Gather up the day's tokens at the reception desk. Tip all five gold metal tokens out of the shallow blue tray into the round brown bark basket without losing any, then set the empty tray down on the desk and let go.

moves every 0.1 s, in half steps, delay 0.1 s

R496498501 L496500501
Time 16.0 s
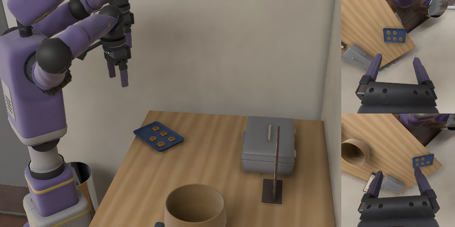C530 R455644547500600500448500586068e424603500 L454640609500600500448500585068e416617642

R496502501 L496502501
R496512501e510518500 L496512501e502514498
R496524501e512536500 L496526501e502526500
R498536500e512546500 L496536503e504538499
R498546500e512550498 L496544503e505544503
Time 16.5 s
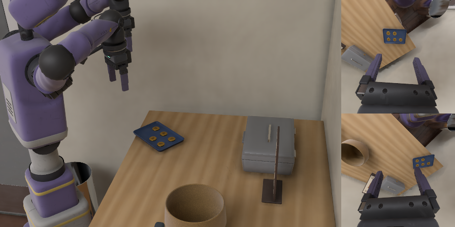C530 R455650547500600500448500586068e426609500 L454646609500600500448500585068e416623642

R496548501e512550498 L496550501e505546503
R496542501e510546500 L496544501e504544501
R496538501e508544501 L496538501e506542501
R496536501e509542503 L496536501e504538499
R496538501e507544503 L496538499e504538499
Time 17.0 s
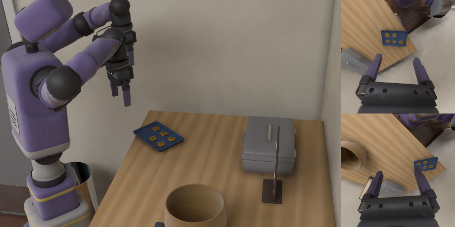C530 R455662547500600500448500586068e427622499 L455658609500600500448500585068e417634643

R496540499e507546503 L496538501e506542499
R496540499e508546501 L496540501e506544501
R496534501e509542503 L496538501e506540501
R498534500e507540503 L496536501e506538501
R498536500e507542503 L496534501e506538501
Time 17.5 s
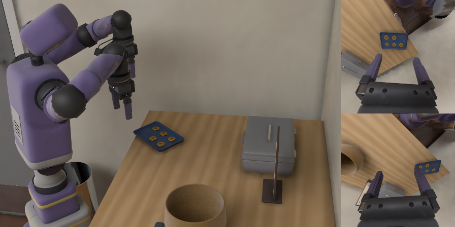C530 R455673547500600500448500586068e428635499 L455669609500600500448500585068e418645644

R496538501e506544501 L496538501e506540501
R496538499e506544501 L496538501e506540501
R496534499e506542501 L496534501e506538501
R496530499e507540503 L494530499e506534499
R496524501e505536505 L494522499e506530497
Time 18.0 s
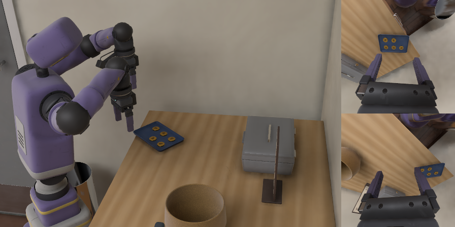C530 R455683547500600500448500586068e429647499 L454679609500600500448500585068e419656645

R496512501e503520504 L496510501
Re502506502 L496502501
hold
hold
R496500501
R496500501500500500490
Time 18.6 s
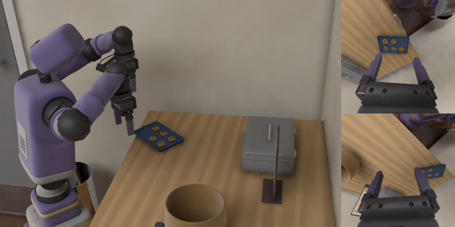C530 R455684547500600500448500586068e428649499 L454680609500600500448500585068e419658645

R497504509502492500500
R502510522506480499480
R507520539512464500500
R510530557516448499487
R510540569517440495500
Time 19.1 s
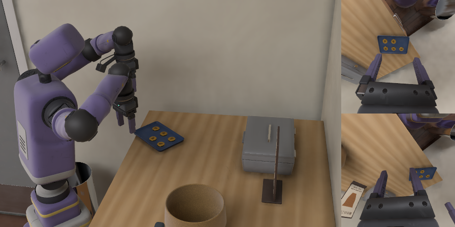C530 R457689555499600507428494569038e436651501 L454680609500600500448500585068e420658645

R510544573521438492491
R511546575523436492500
R513548575523438490490
R513550575522440486500
R513552575522440484496
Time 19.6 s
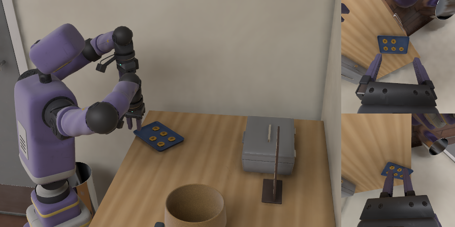C530 R461702575497597524402493516019e447650510 L454680609500600500448500585068e420658645

R512556573521440482500
R512558573523442480500
R512560571523442478500
R511562567522444476500
R510556559521450478500
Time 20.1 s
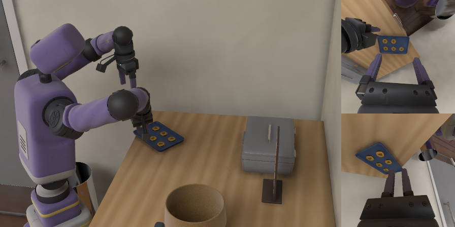C530 R465719595496591541408513462015e460651526 L454680609500600500448500585068e420658645

R508550547519460481500
R508538533513472484500
R505528519508482488500
R500516510505490493500
hold
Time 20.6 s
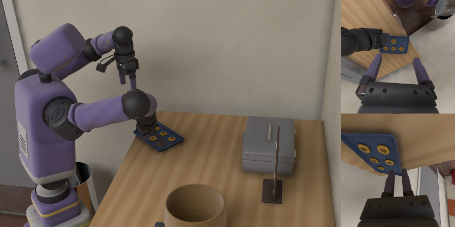C530 R467729603495587549423528443015e465656533 L454680609500600500448500585068e420658645

hold
hold
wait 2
R492498501
hold
hold
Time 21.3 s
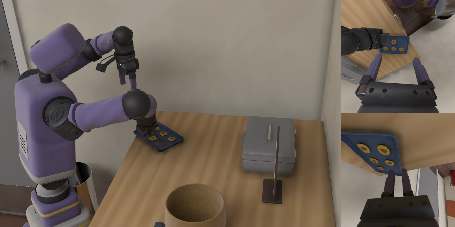C530 R467729603496587549423528443015e465656534 L454680609500600500448500585068e420658645

hold
R499504496
R501508492
R501514492500498500500
R501518494
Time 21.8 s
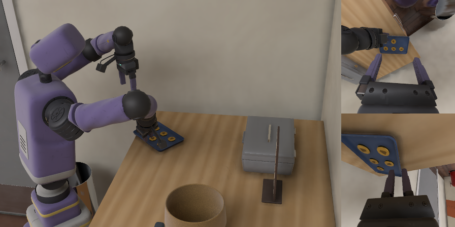C530 R468730602496587549423528443015e465657533 L454680609500600500448500585068e420658645

R502520500
R503522504500500500500
R501520504
R500516502
R498510502
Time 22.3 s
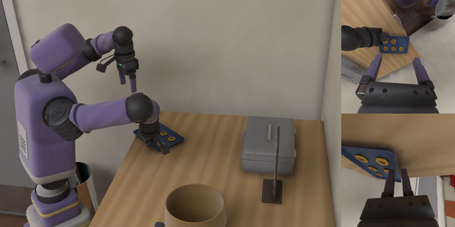C530 R469736602495587549423528442015e467660535 L454680609500600500448500585068e420658645

R496506501
R496502501
hold
hold
R496502501500500500485
hold
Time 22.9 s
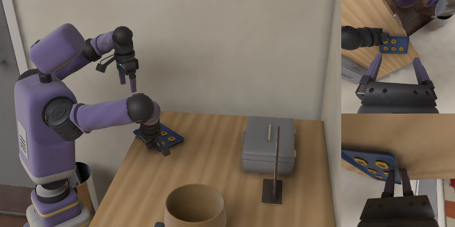C530 R469737602495587549423528442015e467661536 L454680609500600500448500585068e420658645

hold
hold
hold
hold
R496494501
R496486499
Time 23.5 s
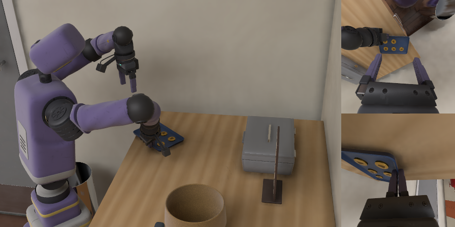C530 R469737602494587549423528442002e467661535 L454680609500600500448500585068e420658645

R497466492500504498500
R499444484500508500500
R504430465500518500500
R507424448500528498500
R509432436500534498500
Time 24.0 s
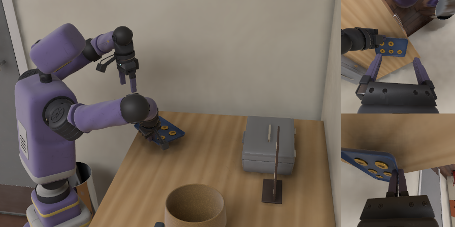C530 R471722595502587549416528453002e460656522 L454680609500600500448500585068e420658645

R513442431500538500500
R517454430500540500500
R517462430500540500500
R517468434500538500500
R518472438500536498500e481630481
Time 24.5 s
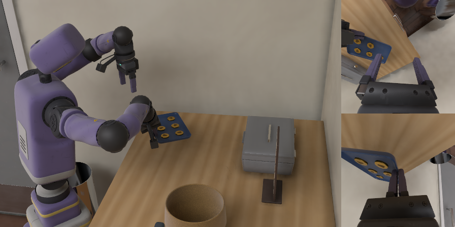C530 R476711578518587546406528483002e448675502 L454680609500600500448500585068e419658645

R521476432500540498500e479612497
R525478423498546500500e478580502
R529478418500550500500e480550503
R533478417502550500500
R537478417504550501500
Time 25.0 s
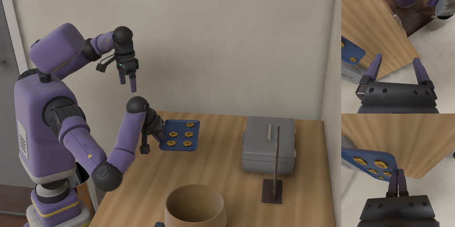C530 R483704558534587536407528522002e442697502 L454680609500600500448500585068e419658645

R539478418506550501500e487506494
R539478420508548501500e486498490
R542480422510548500500e491498493
R542482422512548498500e495498497
R542484426510546496500
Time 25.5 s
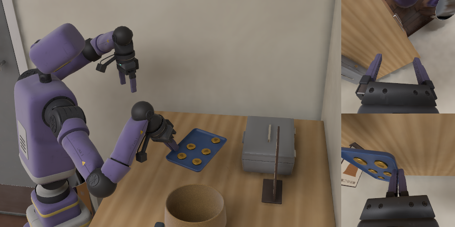C530 R495699536546585525426522563002e439698501 L454680609500600500448500585068e419658645

R538488437506538497500
R530490448504532497500
R520494462501524496500
R512496474499516496500
R506496487500508498500
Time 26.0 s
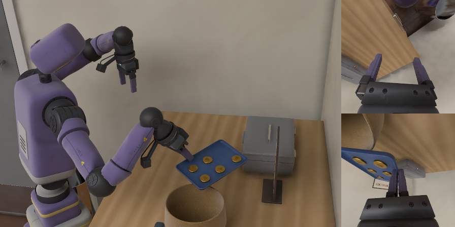C530 R503698522554583514448519583002e439697500 L454680609500600500448500585068e419658645

hold
hold
hold
hold
R496490499507500495500
R495482497517500491500
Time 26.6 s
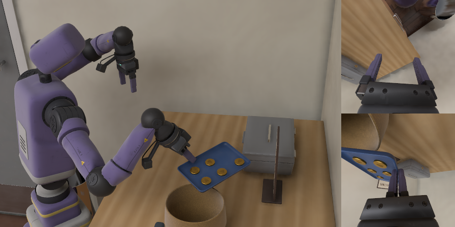C530 R504697521554583514450519584002e439697501 L454680609500600500448500585068e419658645

R493476493528500487500
R492476489536500486500
R491478485540500483500
R491482481542502483500
R488484480542502483500
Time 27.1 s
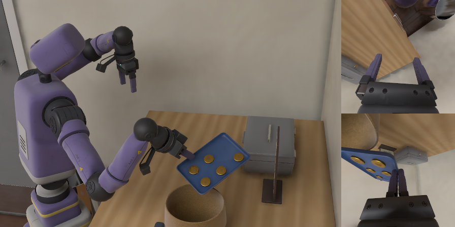C530 R503692517564567538451498587002e437705504 L454680609500600500448500585068e419658645

R488486478542500483500
R485484474542500483500
R485480470542500483500
R484476468540500483500
R484472468540500483500
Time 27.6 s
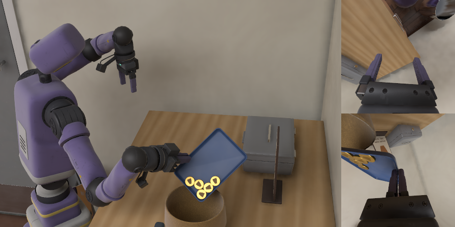C530 R500688510572536559448471581002e437711508 L454680609500600500448500585068e419658645

R482474466542500483500
R482478465542500483500
R482482463542500483500
R481486461540500483500
R483490462538500483500
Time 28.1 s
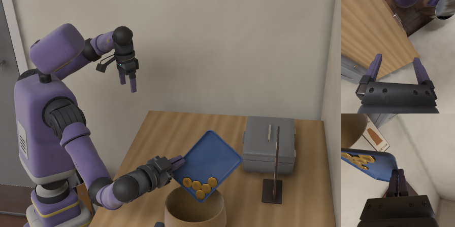C530 R496682500575498566442451565002e438713510 L454680609500600500448500585068e419658645

R484492468534502486500
R488494476525502490500
R491496483517500493500
hold
R496498499502500498500
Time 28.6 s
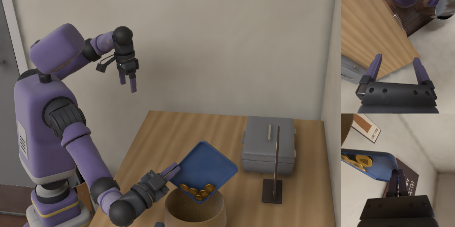C530 R493681492574475563437442551002e439714511 L454680609500600500448500585068e419658645

hold
hold
hold
hold
R496496503
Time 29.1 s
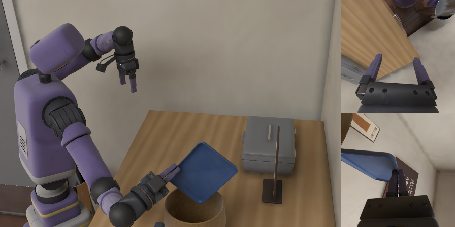C530 R493681492574475562437442551002e439714511 L454680609500600500448500585068e419658645

R496494503
hold
hold
hold
R502496512490500504500
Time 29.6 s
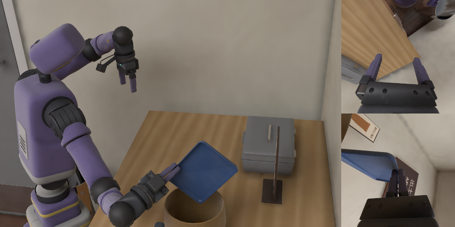C530 R493681492574475562437442552002e439714511 L454680609500600500448500585068e419658645

R507494527477500510500
R514486544460498517500
R518478560445496521500
R520480570437492525500
R519488576433490525500
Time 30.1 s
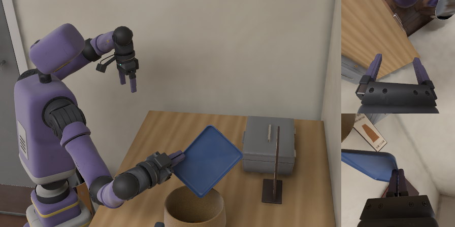C530 R498678505573515567444457571002e439709507 L454680609500600500448500585068e419658645

R517508578433486522500
R511528579432482520500
R507540576432478520500
R502544573434476515500
R496552570435476511500
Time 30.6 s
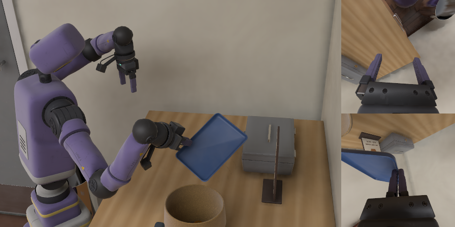C530 R502686526555567551436495576002e441698502 L454680609500600500448500585068e419658645

R493562566435474509500
R491580556442474506500
R492602546452476502500
R492618534470480501500e485518496
R491626522488486500500e475532498
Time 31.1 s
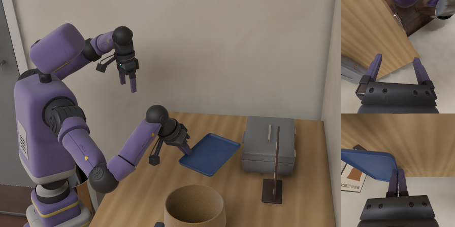C530 R502714541542588523420524555002e441695501 L454680609500600500448500585068e419658645

R494618511496492499500e472542503
R493602507e477536506
R494574503500498500500
R496548499
R496528499
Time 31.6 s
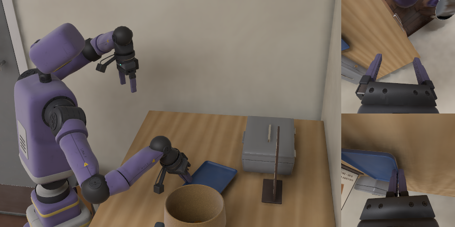C530 R501735543541588524418525552002e434704501 L454680609500600500448500585068e419658645

R496512501
R496504501
hold
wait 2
R498500498498500500515
R498500498498500500509
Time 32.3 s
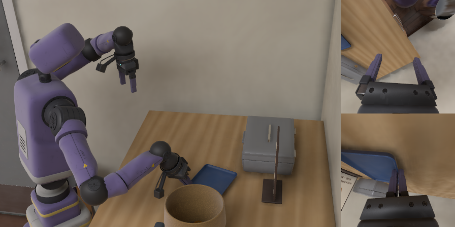C530 R501737543542587524418525552002e434705502 L454680609500600500448500585068e419658645

hold
hold
hold
hold
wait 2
R494496501
